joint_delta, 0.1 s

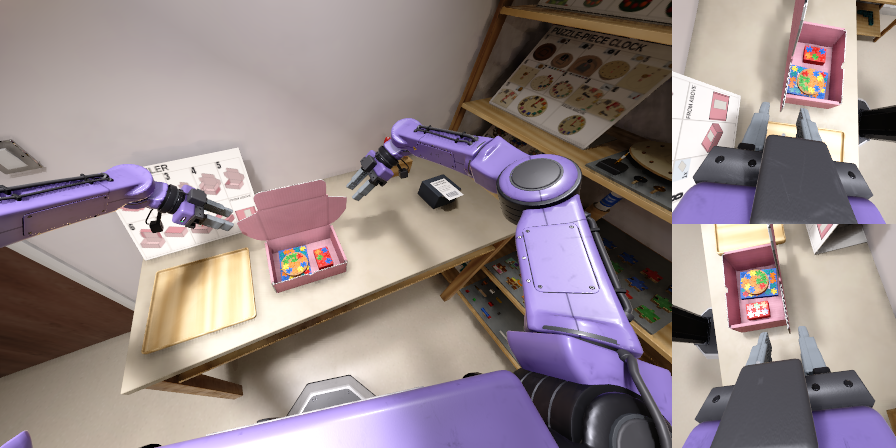R joints 108 28 48 55 9 -83 -73, 638 -161 222, -5 64 -77, 99 15 5, 41. L joints 129 41 28 85 6 -58 -74, 587 218 220, 13 -63 -76, -99 -14 -5, 40. Torso joints 780. Base. Camera 126 -13 692, 63 -11 -77, -17 -99 0

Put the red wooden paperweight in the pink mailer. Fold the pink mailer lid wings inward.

R493493502492500501499497 L492496504495501502497497 B500500500
